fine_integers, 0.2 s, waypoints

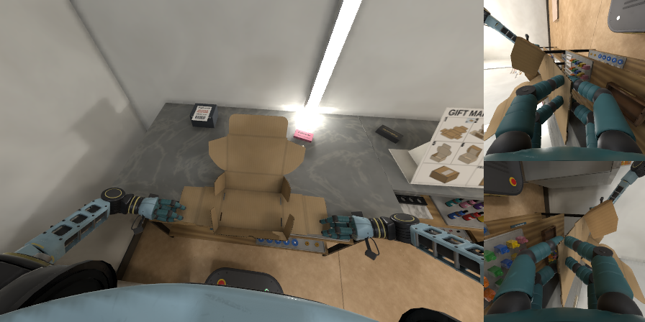R 332 -258 2, 0 93 -37, -1 37 93, 0, tips 19 -7 130, 19 7 130, -19 8 130, -19 -6 130. L 322 260 2, 5 -93 -37, -2 37 -93, 0, tips 18 7 130, 19 -6 130, -19 -8 131, -19 6 131. Base. Head 7 53. Camera 125 9 617, 60 7 -80, 12 -99 0
33232,-25850,197,-130,26036,17571,0,1886,-704,12990,1857,656,13020,-1857,753,13046,-1857,-578,13038,32172,26021,228,-703,25711,-17432,0,1806,725,12983,1857,-643,13024,-1857,-769,13063,-1857,579,13079,0,0,0,1200,9201

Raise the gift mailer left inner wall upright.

33269,-25911,548,-77,26342,17177,0,1889,1396,11690,1857,-2101,11363,-1857,-2139,11299,-1857,2806,10343,32166,26061,596,-729,25990,-17079,0,1813,-1214,11790,1857,2404,10959,-1857,2485,10843,-1857,-2552,10819,0,6,0,1218,9198
